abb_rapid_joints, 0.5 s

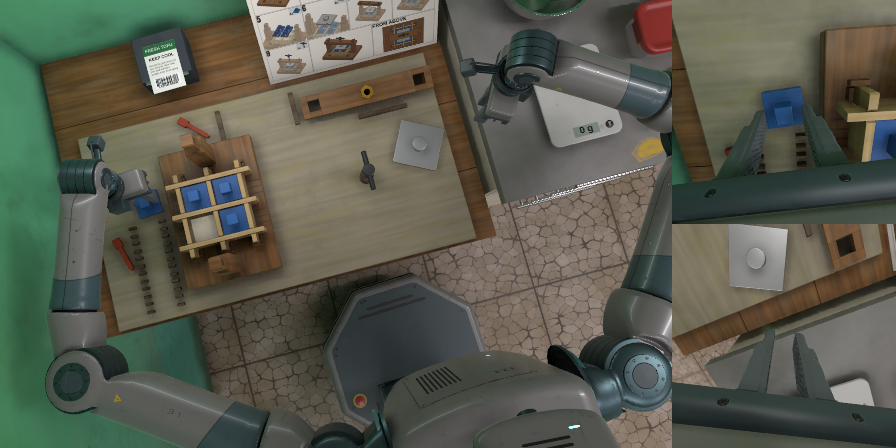R joints 86 44 -76 105 -90 101 3, 594 -241 165, 0 0 -100, 84 -53 0, 24. L joints 82 60 -86 77 87 -87 19, 644 528 60, -1 0 -100, 3 -100 0, 46. Torso joints 719. Base. Camera 358 157 1199, 9 -3 -100, -29 -96 0
T_ROB_R: MoveAbsJ [86.3,44.1,-76.5,105.2,-89.6,101.0,3.1], vmax, fine, tool0;
T_ROB_R: g_MoveTo 24.3;
T_ROB_L: MoveAbsJ [82.3,60.0,-86.0,77.1,86.8,-86.7,19.0], vmax, fine, tool0;
T_ROB_L: g_MoveTo 46.0;
Set_torso [718.8];
Set_base [0.0,0.0,0.0];

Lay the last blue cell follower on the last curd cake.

T_ROB_L: MoveAbsJ [80.5,59.8,-86.0,76.6,86.3,-84.8,18.8], vmax, fine, tool0;
Set_base [0.0,0.1,0.0];
